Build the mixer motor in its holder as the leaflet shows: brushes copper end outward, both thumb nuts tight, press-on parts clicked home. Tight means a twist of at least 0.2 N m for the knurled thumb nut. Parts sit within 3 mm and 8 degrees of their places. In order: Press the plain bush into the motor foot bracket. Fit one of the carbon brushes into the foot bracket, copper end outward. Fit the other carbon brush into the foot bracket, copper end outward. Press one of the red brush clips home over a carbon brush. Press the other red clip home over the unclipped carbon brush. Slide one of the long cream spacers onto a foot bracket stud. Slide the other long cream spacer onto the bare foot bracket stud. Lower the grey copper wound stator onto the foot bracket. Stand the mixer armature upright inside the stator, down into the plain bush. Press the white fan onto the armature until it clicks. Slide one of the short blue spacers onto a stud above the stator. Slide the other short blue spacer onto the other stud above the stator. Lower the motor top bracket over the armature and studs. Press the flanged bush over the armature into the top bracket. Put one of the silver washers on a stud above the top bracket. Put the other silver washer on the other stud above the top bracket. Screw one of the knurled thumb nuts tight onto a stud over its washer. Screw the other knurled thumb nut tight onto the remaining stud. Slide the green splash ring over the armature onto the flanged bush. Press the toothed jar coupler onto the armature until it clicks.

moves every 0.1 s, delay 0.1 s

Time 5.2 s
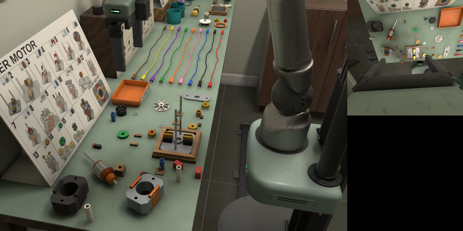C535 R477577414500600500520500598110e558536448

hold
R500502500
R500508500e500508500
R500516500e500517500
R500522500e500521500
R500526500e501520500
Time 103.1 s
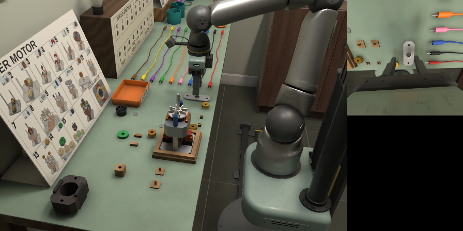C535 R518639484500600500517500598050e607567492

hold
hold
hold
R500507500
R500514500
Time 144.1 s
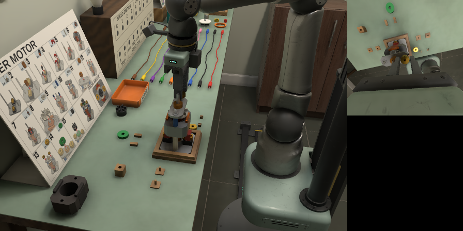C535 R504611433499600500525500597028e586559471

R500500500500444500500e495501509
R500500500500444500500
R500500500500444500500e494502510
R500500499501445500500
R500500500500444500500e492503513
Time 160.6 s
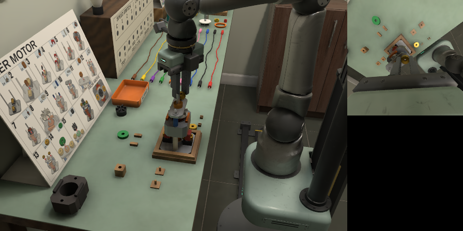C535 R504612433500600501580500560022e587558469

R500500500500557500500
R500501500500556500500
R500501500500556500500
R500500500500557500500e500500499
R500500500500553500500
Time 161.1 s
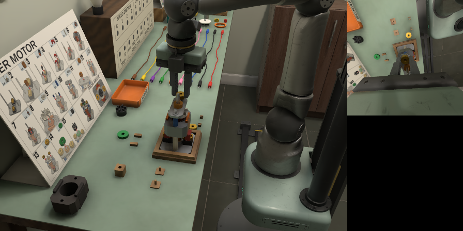C535 R504612433501600501590500456022e588558465

R500500500500532500500
R500500500500511500500
hold
hold
R500500500500500500514
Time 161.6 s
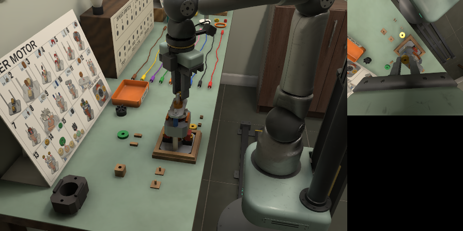C535 R504612433501600501565500424022e588558465

R500500500500500500506
hold
hold
R500500500500496500500
R500500500500475500500
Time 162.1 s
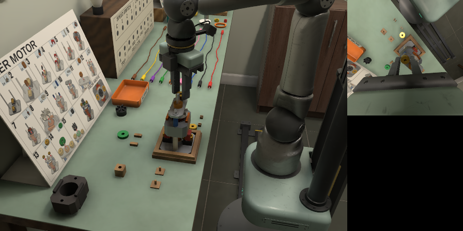C535 R504612433501600501566500425028e588558465

R500500500500454500500
R500500500500445500500
R500500501500443500500e498501506
R500500501500443500500
R500500500500444500500
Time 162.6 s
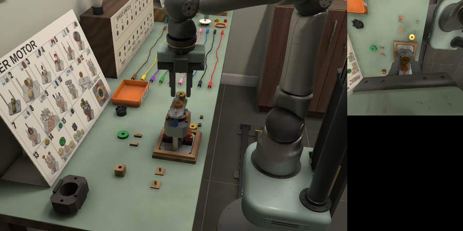C535 R504612433500600501600500506028e587558467

R499500500500444500500
R499500500500443500500e497500506
R500500500500443500500
R500500499500443500500
R500500499500444500500e497501507
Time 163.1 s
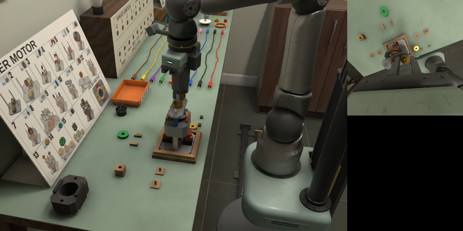C535 R504612433499600501540500592028e587558470

R500500500500444500500
R500500500500443500500
R500500500500443500500e495502509
R500500500500444500500
R500500500500444500500
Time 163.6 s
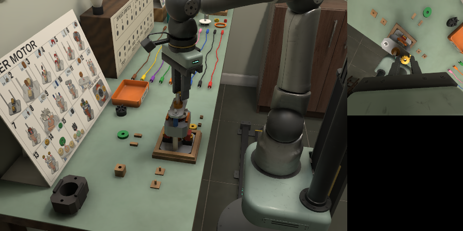C535 R504612433499600499437500578028e585559474

R500500500500443500500e493502512
R500500500500443500500
R500500500500443500500e489504516
R501500500500444500500
R500500501500444500500e485507521
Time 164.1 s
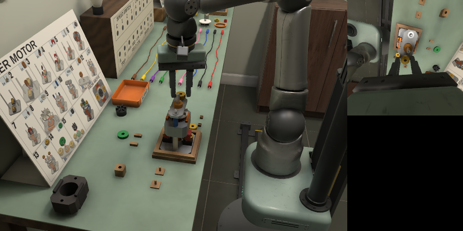C535 R504612433501600499402500479028e580561481

R500500500500443501500
R500500500500443500500e478512526
R501500500500444500500
R500500500500444500500e470518527
R500500500500448500472
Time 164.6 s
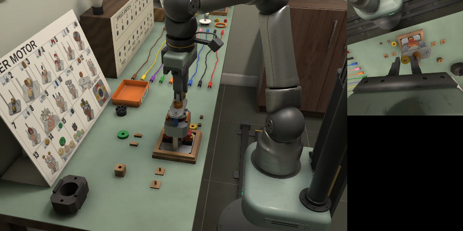C535 R504612433501600500474500403028e569566494

R499500500500468500500
hold
R500500500500499500500
R500500500500504500500
R500500500500524500500
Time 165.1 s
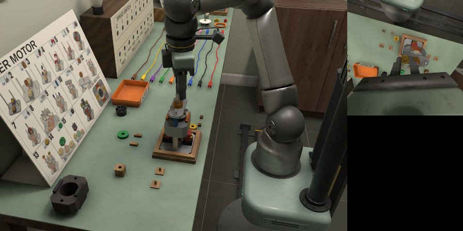C535 R504612433501600500513500401021e561571500

R500500500500546500500e526484480
R500500500500556500500
R500500500500557500500
R500500500501556500500e524487474
R500500500501556500500
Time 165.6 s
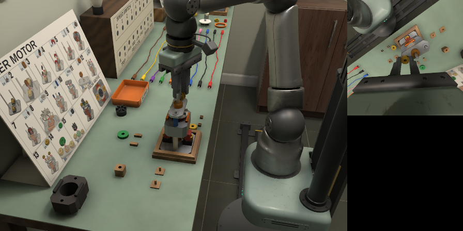C535 R504612432501600499429500429021e574564489

R500500500501556500500
R500500500501557500500e513495481
R500500500500557500500
R500500500500556500500
R500500501500556500500e506497489
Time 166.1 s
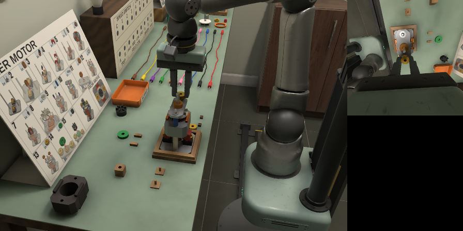C535 R504612432499600499405500531021e583560478

R500500501500557500500
R500500501500557500500
R500500500500556500500
R500500500500556500500e502499494
R500500500500557500500
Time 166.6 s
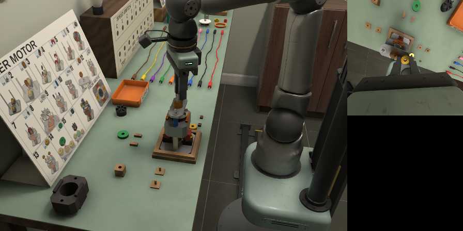C535 R504612433499600500483500599021e586559472

R500500500500557500500
R500500500500557500500
R500500500500557500500
R500500500500556500500e500500497
R500500500500556500500
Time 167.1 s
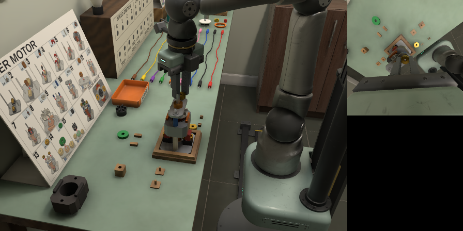C535 R504612433499600501580500560021e587558468

R500500500500557500500
R500500500500557500500
R500500500500557500500
R500500500500557500500
R500500500500554500500
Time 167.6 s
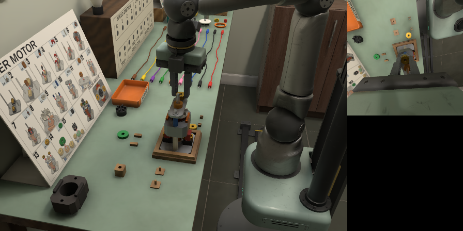C535 R504612433501600501590500457022e588558466

R500500500500534500500
hold
hold
hold
R500500500500501500515
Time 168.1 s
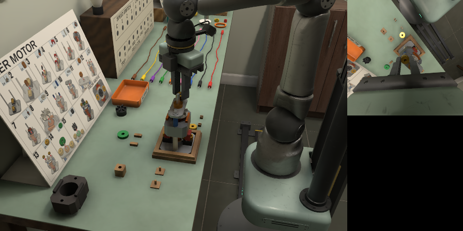C535 R504612433501600500566499425023e588558464

R500500501500501500505
hold
R500500500
hold
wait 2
R500500500500479500500e499500505
